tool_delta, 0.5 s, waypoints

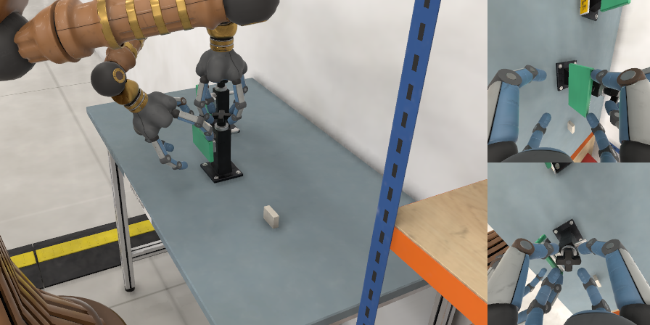R -46 640 1318, 0 100 0, 68 0 -74, 60, tips 0 -40 179, 40 0 179, 0 40 178, -39 0 179. L -135 703 1273, 60 74 30, 15 -48 87, 121, tips 0 70 179, 70 0 179, 0 -70 179, -71 0 179. Base. Camera 826, 1 52 86, 100 -2 0

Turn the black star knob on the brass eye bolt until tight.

R500499501500501431501t500501500i501500500m500501500r500500500 L501499501501501500499t500499499i500500500m500500500r501499500 B500500500
